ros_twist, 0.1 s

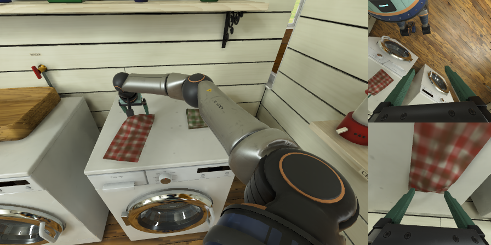R 653 -410 914, 32 -32 -89, 71 70 0, 78. L 368 162 1182, 0 0 -100, 0 100 0, 80. Camera 94 -67 1361, 49 -60 -63, -78 -63 0

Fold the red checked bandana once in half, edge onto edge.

right_twist: {linear: {x: -0.067, y: 0.115, z: 0.050}, angular: {x: 0.36, y: 0.30, z: -0.19}}
right_gripper: {position: 0.071}
left_twist: {linear: {x: 0.000, y: 0.000, z: 0.000}, angular: {x: 0.00, y: 0.00, z: 0.00}}
left_gripper: {position: 0.080}
